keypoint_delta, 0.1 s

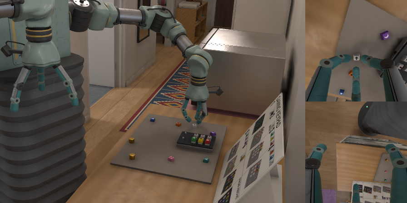R -262 371 893, 0 100 0, 65 0 76, 142, tips 0 -82 147, 71 41 147, -71 41 147. L 194 644 1384, 0 100 0, 58 0 -81, 28, tips 0 22 146, 20 -11 146, -19 -11 147. Base. Camera 690, 1 38 92, 100 -4 0

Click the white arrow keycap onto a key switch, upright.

R500500500 L500500499501500501501499501t500500500i500500500m500500500 B500500500
